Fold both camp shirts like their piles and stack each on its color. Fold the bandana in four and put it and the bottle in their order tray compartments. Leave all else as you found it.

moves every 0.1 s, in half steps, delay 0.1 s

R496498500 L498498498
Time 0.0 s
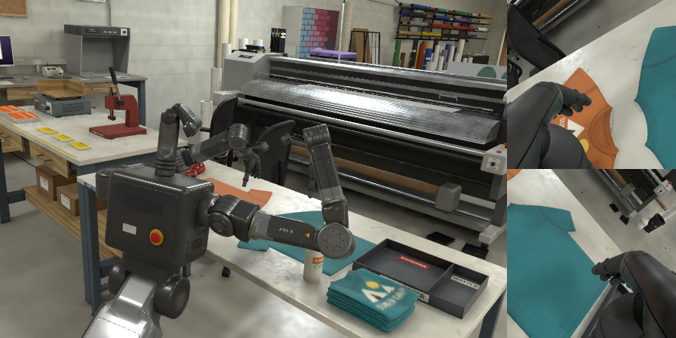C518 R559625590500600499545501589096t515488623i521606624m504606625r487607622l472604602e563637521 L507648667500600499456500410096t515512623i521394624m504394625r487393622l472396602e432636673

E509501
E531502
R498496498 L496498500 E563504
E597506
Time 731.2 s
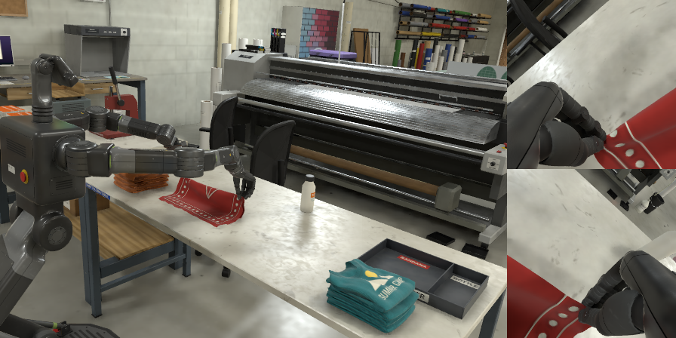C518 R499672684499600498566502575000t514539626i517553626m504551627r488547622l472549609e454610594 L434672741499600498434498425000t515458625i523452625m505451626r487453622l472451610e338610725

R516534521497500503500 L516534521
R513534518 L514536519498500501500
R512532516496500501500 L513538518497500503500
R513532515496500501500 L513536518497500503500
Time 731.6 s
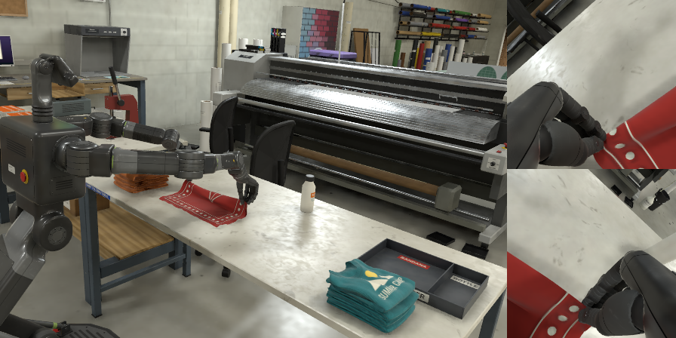C518 R502679688497600496566505575000t514539626i517553626m504551627r488547622l472549609e453614601 L437680745497600496434495425000t515457625i523452625m505451626r487453622l472451610e343616720

R510532515497500503500 L513534515497500503500
R509532513497500503500 L510532512
R505526509 L505526509498500501500
R502516506 L500518506498500501500
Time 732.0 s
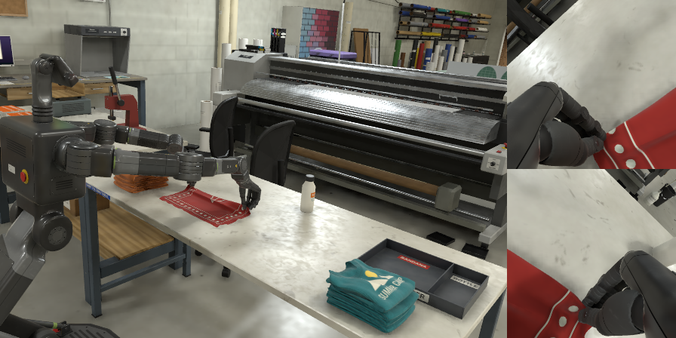C518 R505686690495600494566508575000t514539626i517553626m504551627r488547622l472549609e451618609 L439687748496600494434492425000t515457625i523452625m505451626r487453622l472451610e349621713

R500508503 L497508503
L497502500
hold
hold
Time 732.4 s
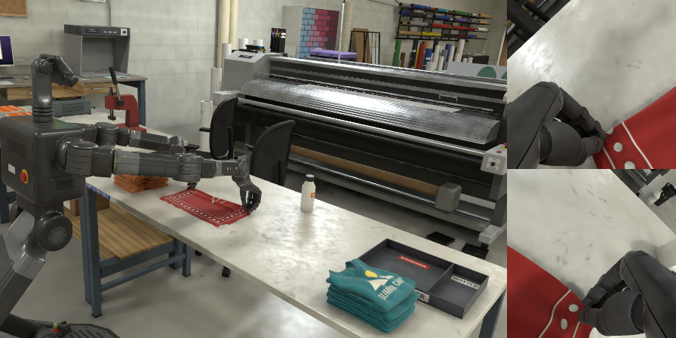C518 R505687691496600494566508575000t514539626i517553626m504551627r488547622l472549609e450619610 L440688748495600493434492425000t515457625i523452625m505451626r487453622l472451610e350622712

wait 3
R497494497 L496496498
hold
hold
R497496500498500501500 L494496500
hold
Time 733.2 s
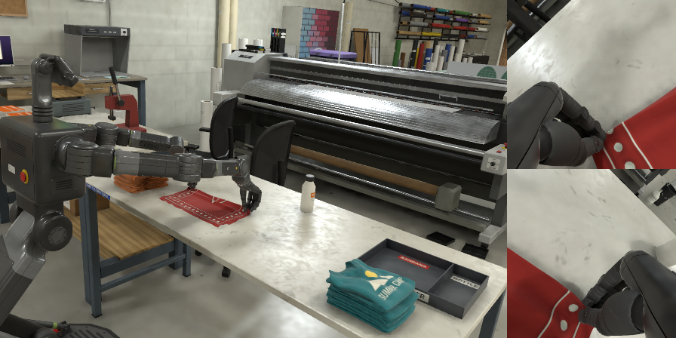C518 R505687690496600494566508575000t514539626i517553626m504551627r488547622l472549609e450619610 L440688748495600493434492425000t515457625i523452625m505451626r487453622l472451610e350622712

hold
R494498500
hold
hold
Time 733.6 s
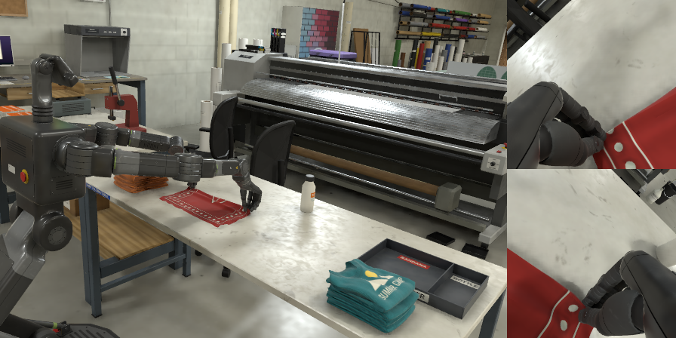C518 R505687691495600493566509575000t514539626i517553626m504551627r488547622l472549609e450619610 L439688748495600493434492425000t515457625i523452625m505451626r487453622l472451610e350622712

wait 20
Rt504528488i503485494m500491495r500501500l500501500 Lt503477489i497513494m499506496r500499500l500499500
Rt502514494i504496498m500501498r499509501l499507501 Lt502491495i498501498m499497498r500491501l498492501
Rt501495498i503510499m500511498r500516501l499517501 Lt501509500i501486502m499485500r499484501l499484501
Rt499486499i500516501m501514499r500518500l500518500 Lt501518501i501487500m500481501r500484500l500482500
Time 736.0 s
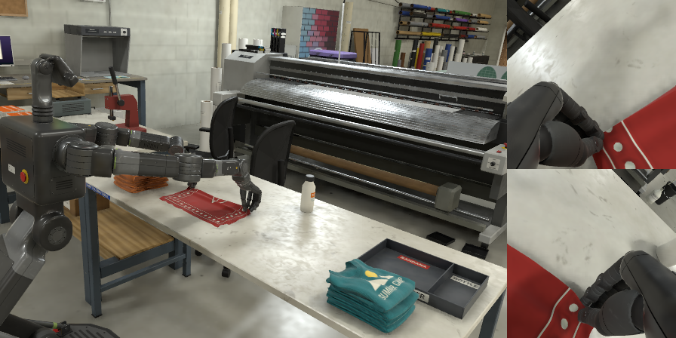C518 R505687690495600493566509575000t516540625i521554626m504554626r487552622l471553610e450619610 L440688748495600493434492425000t515457624i520448625m504449625r487448622l471446610e350622712

Rt499483500i499516500m500515500r501513500 Lt500519501i500485500m501484500r501491499l501489499
Rt500489500i500507500m500508500r500507499l501507499 Lt500511500m501493500r501492499l501494499
Rt500497500m500502500 Lt500503500l501497499
Lr500497500
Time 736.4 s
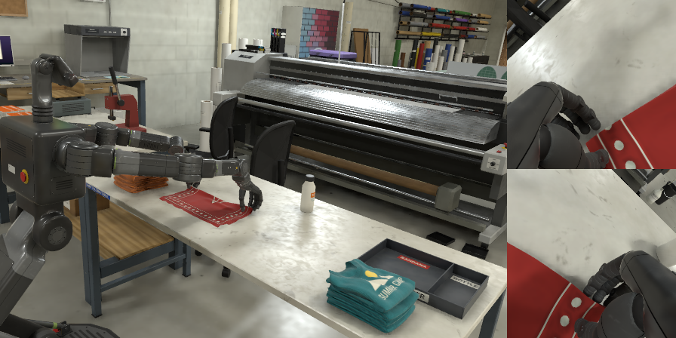C518 R505687691495600493566509575029t515525624i521569626m504569625r488568622l472570609e450619610 L440688748495600493434492425028t515475624i521433625m504431625r488433621l472431609e350622712

hold
hold
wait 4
R501494504503500497500 L501496502505500496500
R508494509506500495500 L505494506508498493500
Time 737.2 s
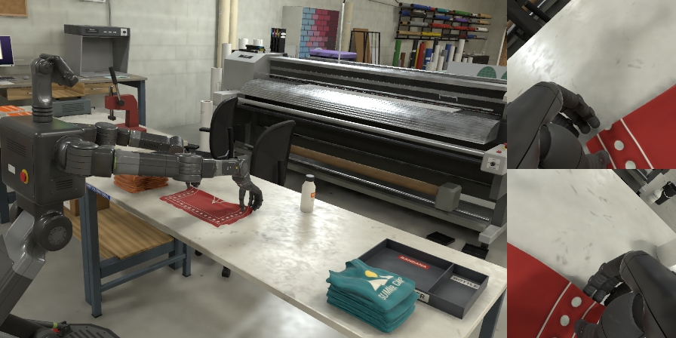C518 R505687691495600494566508575028t515525624i521569625m504568625r487569621l472571609e450619610 L440688748496600494434493425028t515475625i521432625m504431625r488431621l472429609e350622712

R517490520509500492500 L513490515514498488500e498510501
R521484524511500491500e494500521 L517484522517500483500e495512504
R514468522511496491500 L513470518517504483500e485502519
R502448514509492492500 L501452507512508487500
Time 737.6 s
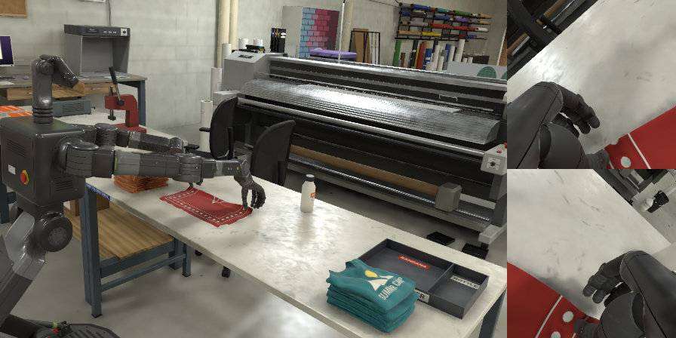C518 R509684695500600500566500575028t515525624i521569625m504568625r487569621l472571609e450619612 L444685752505600504434506425028t515475625i521432625m504431625r488431621l472429609e348623714

R481440506508488493500 L488440492509512492500
R469442503505484496500 L477440483505516496500
R460452506503478497500 L475450477502522499500
R460466509500472500500 L475466474498526501500
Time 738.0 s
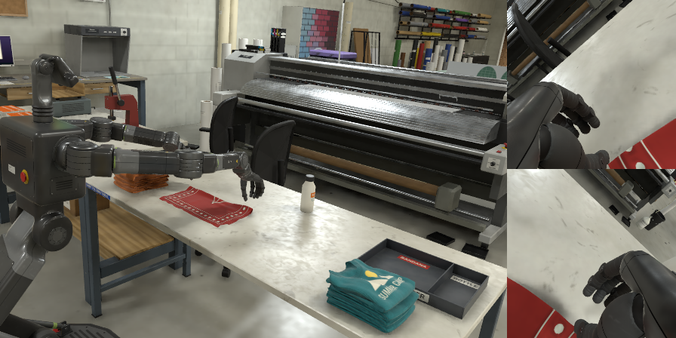C518 R505674697503600504558495582028t515525624i521569625m504568625r487569621l472571609e452615607 L441675750509599507427512433028t515475625i521432625m504431625r488431621l472429609e340618723

R457474511500468500500 L474478470497530503500
R455478512498466501500 L471482464497532503500
R450480512498466501500 L469482461498532501500
R448482513498466501500 L468482457498532501500e464486526
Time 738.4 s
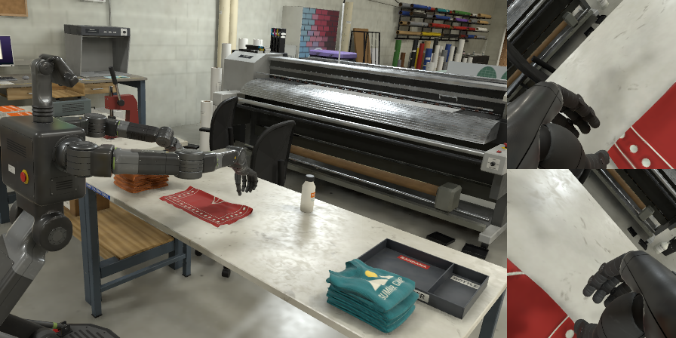C518 R497670699502600504539496592028t515525624i521569625m504568625r487569621l472571609e452614605 L436671744509600505415510449028t515475625i521432625m504431625r488431621l472429609e332616729

R444484514500468500500 L465484456498530504500
R442486516500468500500e500498506 L462488456498530504500
R439486518500468500500 L461488455498530504500
R439488521499466498500 L462488453497532503500
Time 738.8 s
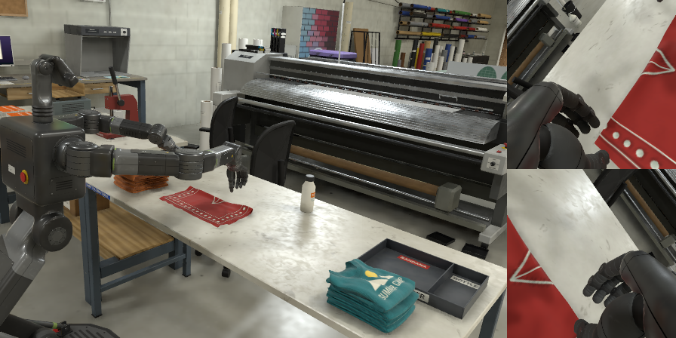C518 R487668702502600504518496598028t515525624i521569625m504568625r487569621l472571609e452614604 L430669735507600503406508467028t515475625i521432625m504431625r488431621l472429609e325613733

R438492520497466500500 L464490452497530503500
R438492520498468501500 L465492454497530503500
R438492520498468501500 L466494455498530504500
R440494520500468500500 L468496457498530504500
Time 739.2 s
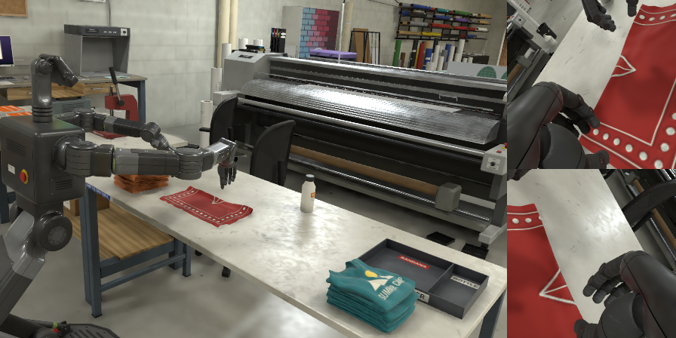C518 R475667706501600503496497600028t515525624i521569625m504568625r487569621l472571609e451615607 L424668726506600500401506486028t515475625i521432625m504431625r488431621l472429609e319613736

R440498520500470500500 L469498458500530503500
R442498519500472500500 L467500459500530503500
R439500521497472500500e494500527 L470502460500528503500e484500506
R439500521497472500500e491498529 L472502458500528503500e488500505
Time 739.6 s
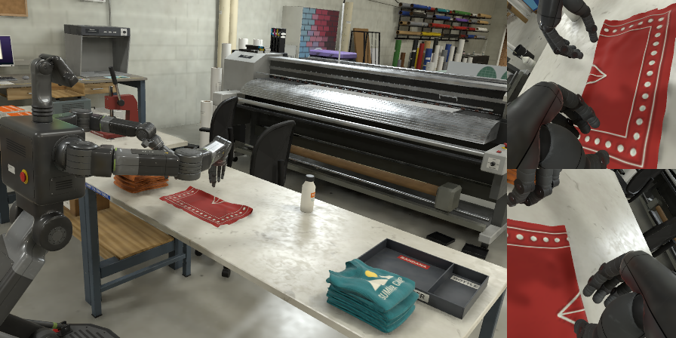C518 R464667710500600503476498597028t515525624i521569625m504568625r487569621l472571609e450616611 L418668718504600499400504506028t515475625i521432625m504431625r488431621l472429609e316614737

R439502521499474498500 L473502460500528500500e490502504
R440504520500474500500 L473502460500528500500
R439508518500474500500 L472506458500528503500
R439508521500474500500 L473508457500528503500
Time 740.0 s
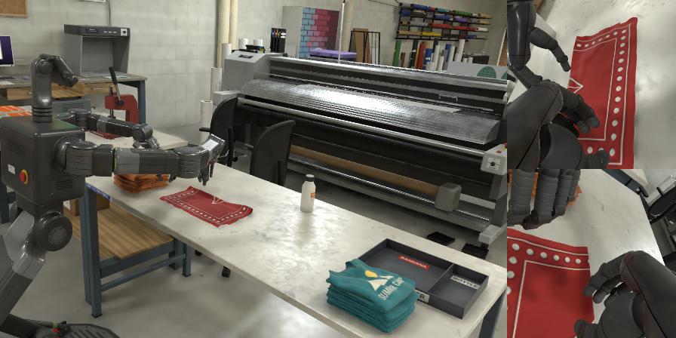C518 R452668714500600502460498592028t515525624i521569625m504568625r487569621l472571609e449617616 L413669710503600499403503524028t515475625i521432625m504431625r488431621l472429609e313614738

R439508524499474498500 L475508459500528503500
R439512524497472500500 L476510460500528503500
R436512524497472500500 L476512460500528503500
R436514524500474500500 L476514460501528502500
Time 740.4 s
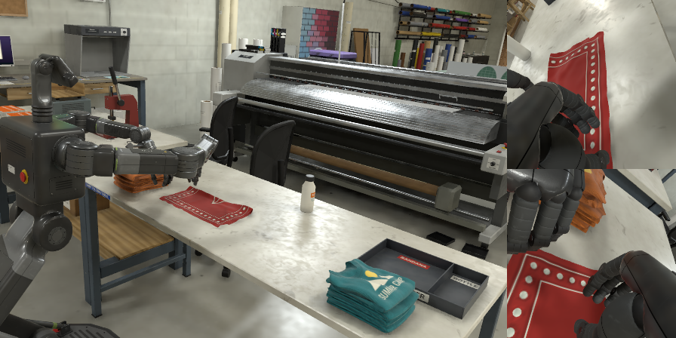C518 R441671719500600501444500583028t515525624i521569625m504568625r487569621l472571609e445619623 L409671703501600499409501542028t515475625i521432625m504431625r488431621l472429609e313617738

R439516524500474500500e477508541 L477516462501526502500
R445516522500476500500 L478514466501524502500
R455512518499480498500 L484512472498520501500
R467508510499488498500 L489508481498514501500
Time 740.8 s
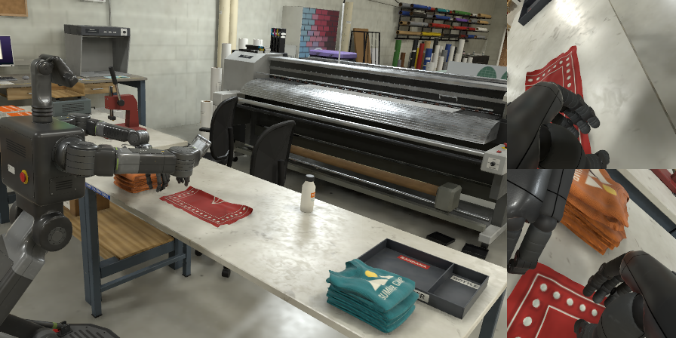C518 R430674723501600501431500573028t515525624i521569625m504568625r487569621l472571609e441621630 L405674696500600500417500556028t515475625i521432625m504431625r488431621l472429609e313620738

R483504504500494500500 L492504488
hold
hold
hold
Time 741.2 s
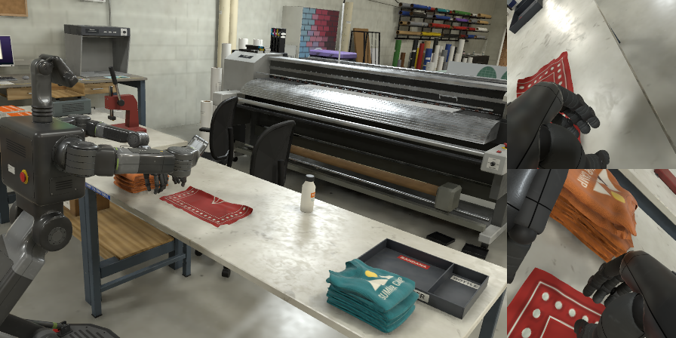C518 R428675724501600500429500571028t515525624i521569625m504568625r487569621l472571609e440622632 L404675695499600499419500558028t515475625i521432625m504431625r488431621l472429609e313620738

hold
L500498500
hold
L502500499
hold
R499498498
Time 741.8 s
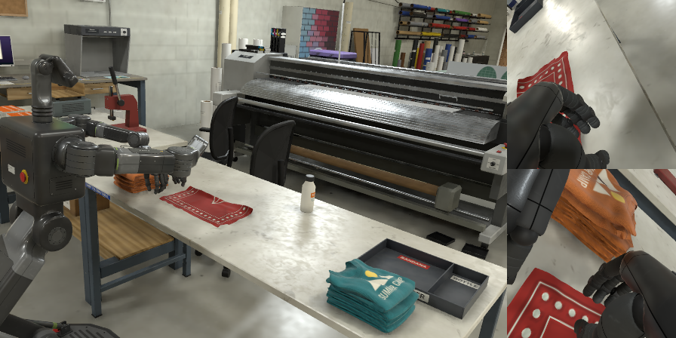C518 R428675724501600500429500571028t515525624i521569625m504568625r487569621l472571609e440622632 L405675695499600499419500558028t515475625i521432625m504431625r488431621l472429609e314620738

hold
hold
R499498498 B502497500
B508488499
B517475498
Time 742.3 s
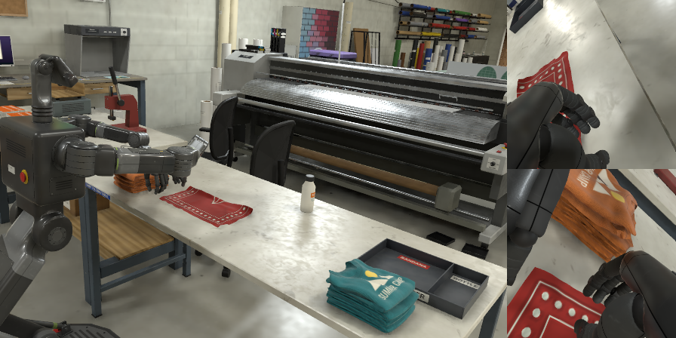C518 R429674724501600500429501571028t515525624i521569625m504568625r487569621l472571609e443622631 L406675695500600499419500558028t515475625i521432625m504431625r488431621l472429609e316621737

B526464498
L509500495501502502500 B532455497
B534452497
L500498500 B533453497
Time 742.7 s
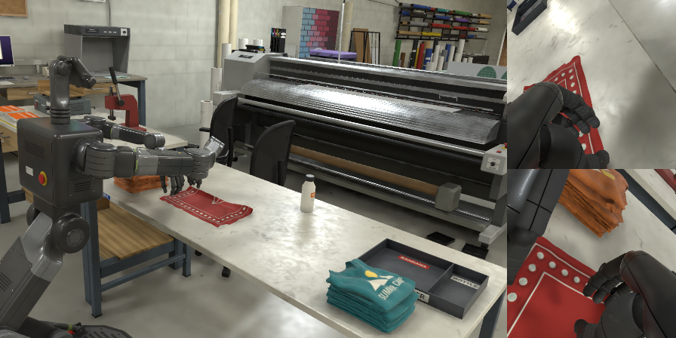C518 R453675720500600500430500572028t515525624i521569625m504568625r487569621l472571609e463622628 L429676692499600499420499560028t515475625i521432625m504431625r488431621l472429609e338620735

B530458498
B524467498
B514480498
hold
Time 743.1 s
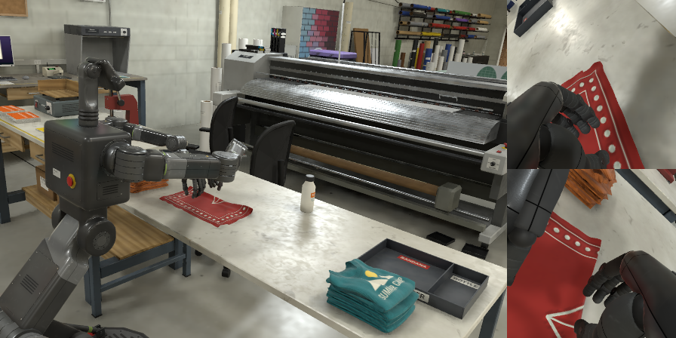C518 R471675718500600501431500572028t515525624i521569625m504568625r487569621l472571609e481622626 L447676690499600499420499560028t515475625i521432625m504431625r488431621l472429609e356620734

hold
hold
hold
hold
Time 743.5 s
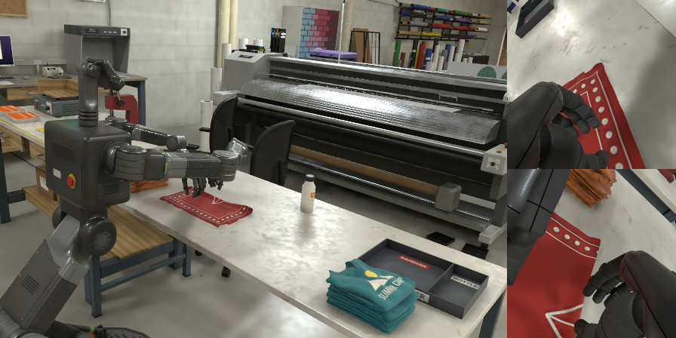C518 R469674718501600501430500572028t515525624i521569625m504568625r487569621l472571609e481622626 L445675690500600499420500560028t515475625i521432625m504431625r488431621l472429609e356620734

hold
hold
hold
hold
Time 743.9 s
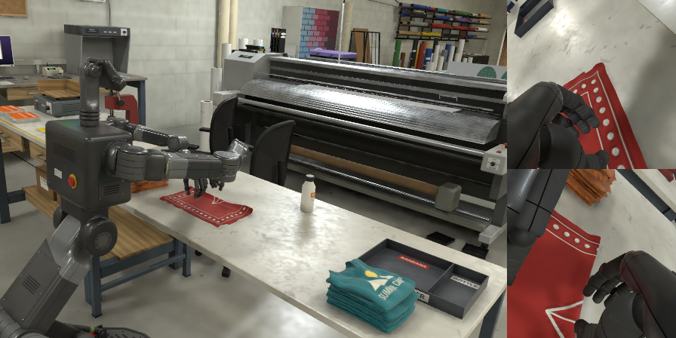C518 R470675718500600500431500572028t515525624i521569625m504568625r487569621l472571609e481622626 L446675690499600499420500560028t515475625i521432625m504431625r488431621l472429609e356620734

hold
hold
R499502499t500496500i500503500m500504500r500504500l500504500 L500502500t500503500i500496500m500497500r500496500l500496500
R497508497500498500500t500493500i500506500m500507500r500507500l500507500 L500508500500502500500t500507500i500493500m500494500r500493500l500493500
R497516494500496500500t500494500 L500516500
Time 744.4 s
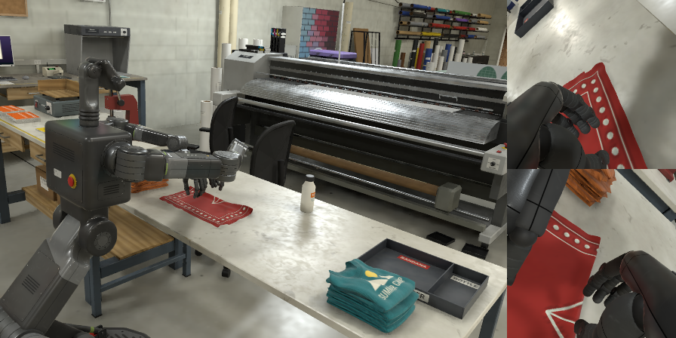C518 R470675718501600500431500572032t515523624i521570625m504571625r487571621l472573609e481622626 L446676690499600499420500560032t515476625i521430625m504429625r488429622l472427609e356621733

R497520494500496500500 L501524501500504500500
R499524496500494500500 L501528501500504500500
R499526496500494500500 L501528501500504500500
R499528496 L500530500501504499500
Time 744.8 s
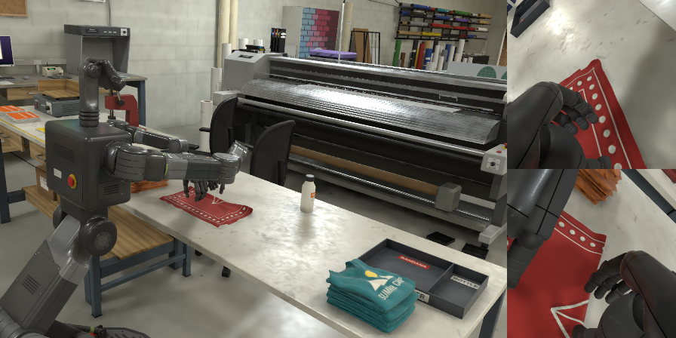C518 R470680717500600500428500570041t515519624i521575626m504575625r487576621l472578609e480625626 L447681690499600499422500562041t515481625i521425625m504425625r488424622l472423609e357624733

R499528496500498500500 L499528499
R500530497500498500500 L497528500500502500500
R499528499 L497526500
R497520500 L497522500
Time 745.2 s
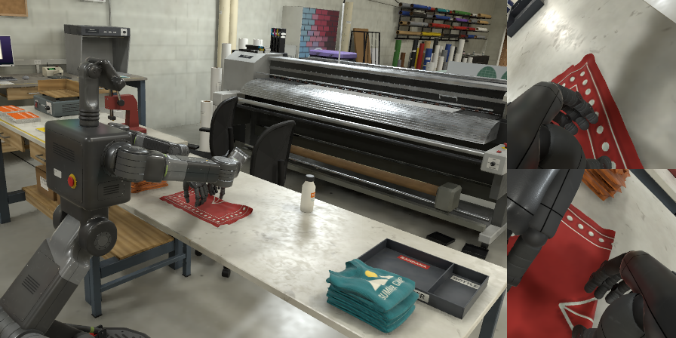C518 R470686717500600500427500568041t515519624i521575626m504575625r487576621l472578609e479628627 L447686690499600499423500564042t515482625i521425625m504425625r488424622l472423609e357628732

R497514500 L499514499
L499506499
hold
R499498499
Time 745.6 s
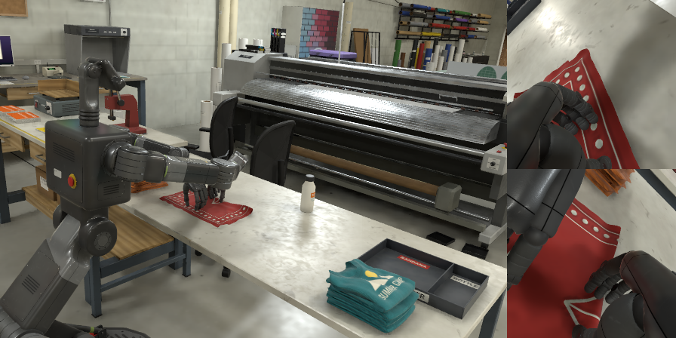C518 R470688717500600500427500568041t515519624i521575626m504575625r487576621l472578609e478629627 L447689690499600499423500564042t515482625i521425625m504425625r488424622l472423609e357629732

hold
L499498499
L499500499
R497502500 L499504499
R499506499 L499506499
R499508499 L499506499
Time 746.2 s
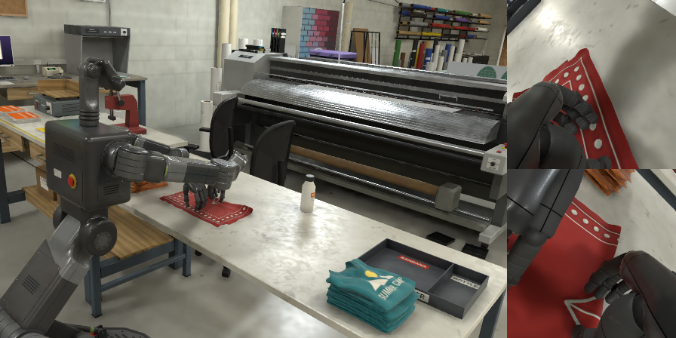C518 R470689717500600500427500568041t515519624i521575626m504575625r487576621l472578609e478630627 L447690690499600499423500564042t515482625i521425625m504425625r488424622l472423609e357629731

R499506499 L499506499
R499506499 L499506499
R499508499 L499508499
L497508500
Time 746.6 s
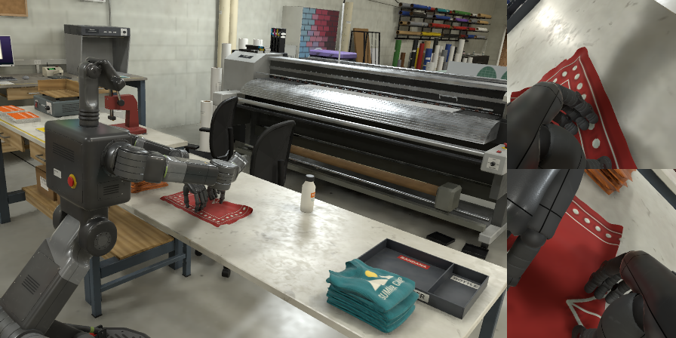C518 R470690717500600501427500568041t515518624i521574625m504575625r487576621l472578609e477630628 L447691690499600499423500564042t515482625i521425625m504425625r488424622l472423609e357630731

Ri500501500 L497508500m499499500
hold
Ri499501500 Lt500499500
Ri499501500
hold
Rt500503500i500498500m500498500r500498500l500497500 Lt500497500i500503500m500502500r500503500l500504500
Rt500505500i500495500m500495500r500495500l500495500 Lt500495500i500505500m500505500r500505500l500506500
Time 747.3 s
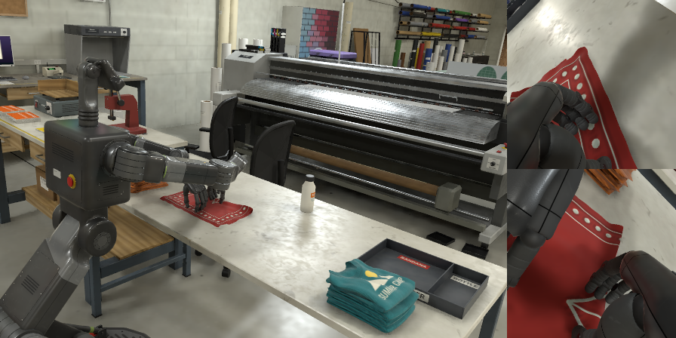C518 R470690717500600501427500568042t515518624i521575625m504575625r487576621l472577609e477630628 L447691690499600499423500564042t515482624i521425625m504425625r488424622l472423609e357630731

Rl500495500 Lr500505500l500506500
Ri500495500m500495500r500495500l500495500 Lt500495500i500505500m500505500r500505500l500506500
R499506496t500504500i500495500m500495500r500495500l500495500 L497506500t500495500i500505500m500505500r500505500l500505500
Rt500504500i500495500m500495500r500495500l501495500 Lt500495500i500505500m500505500r500505500l500505500
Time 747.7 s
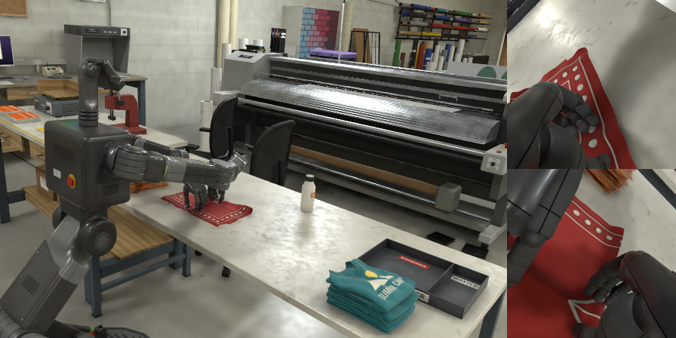C518 R470690717501600500427500568033t515521624i521569625m504569625r487570621l472571609e477630628 L447691691499600500423500564033t515478625i521431625m504431625r488431622l472431609e357630731

Rt500504500i500495500m500495500r500495500l501495500 Lt500495500i500505500m500505500r500505500l500505500
Rt500505500i500495500m500495500r500496500l500495500 L497506497t500494500i500505500m500505500r500505500l500505500
Ri500495500m500495500r500495500l500495500 Lt500494500i500505500m500505500r500505500l500505500
Rt500505500i500495500m500495500r500495500l500495500 Lt500494500i500506500m500505500r500505500l500505500
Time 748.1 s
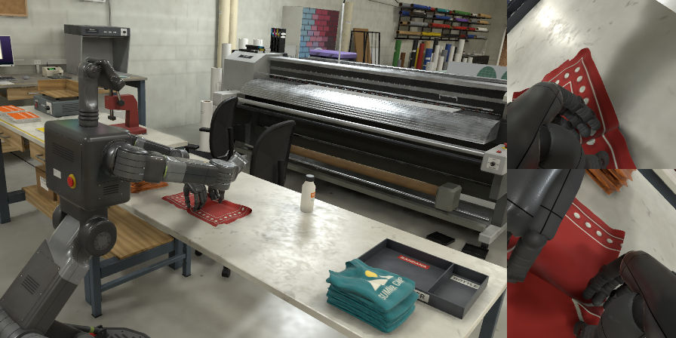C518 R470690717500600501427500568023t514525624i521563626m504562625r487564621l472564609e477630628 L447691691499600500423500564022t514474625i521436626m504437625r488438622l472437609e357630731

R500508497t501505500i500494500m500495500r500495500l500495500 Lt501494500i500506500m500505500r500505500l500505500
Rt501506500i501494500m500495500r500495500l500495500 Lt501494500i500506500m500505500r500505500l500505500
Rt501506500i500494500m500495500r500495500l500495500 Lt501494500i500506500m500505500r500505500l500505500
Rt500506500i500494500m500495500r500495500l500495500 Lt500494500i500506500m500505500r500505500l500505500
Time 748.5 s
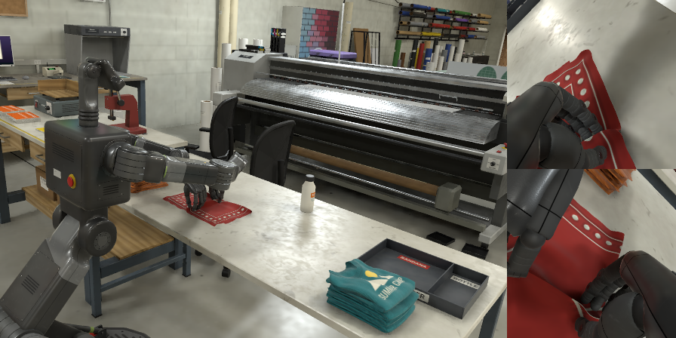C518 R470690717500600501427500568012t515529625i521557626m504556625r487557621l472558609e477630628 L447691690499600500423500564009t515467625i521444626m504444625r488444622l472444609e357630731

Rt500506500i500493499m500495500r500495500l500495500 Lt500494500i500506500m500505500r500505500l501505500
R499508496t500507500i500493499m500495500r500495500l500495500 Lt500492499i500507498m500506499r500505500l501505500
Rt500507499i500494498m500495500r500495500l500495500 Lt501497499i500507498m500506500r500506500
Rt500508500m500495500r500495500 Lt501493498i500503499m501501499
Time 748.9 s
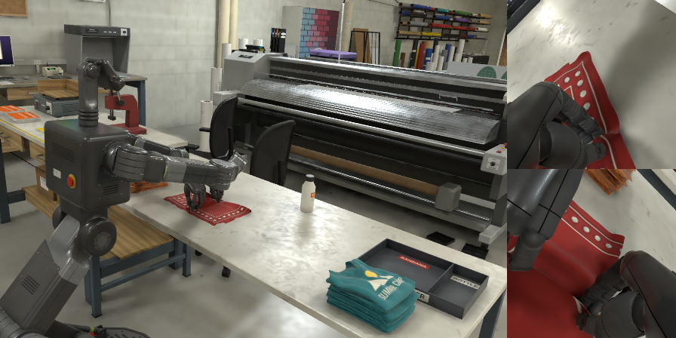C518 R470690717500600501427500568001t515534625i521550625m504551626r487551622l472551609e477630628 L447691690499600500423500564001t514465626i521450626m503448626r487450622l473450609e357630731

R500508497t500507498i500498499m500499499 Lt501488497i500505499m501502499
Rt501512496i499495498m500498498 Lt501483495i499507497m501502498
Rt501517494i499491497m500495497 Lt502482495i499508497
Rt501516495m500495498
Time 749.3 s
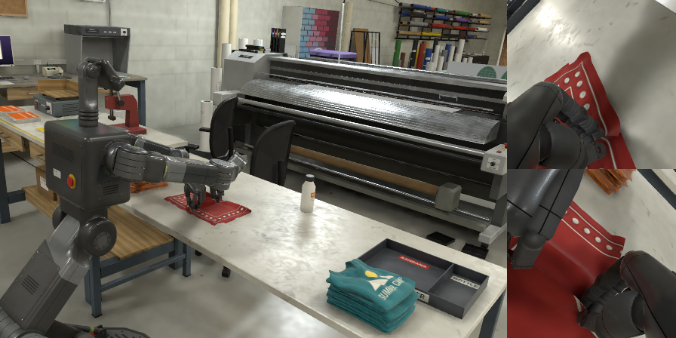C518 R470690717500600501427500568000t515536625i521550625m504550625r487547622l472549609e477630628 L447691690499600500423500564001t515465625i521449626m504449625r487452622l473451609e357630731

hold
Lm500504498
R500504497t502523491i498488495m501494497 L496504498t502476491i498513495m500506497
R500498497t504532486i498484492m501491495 L496500498t504468486i498518492m500508496
R500488497i498483492 L496490498500502500500t504467485i498518492
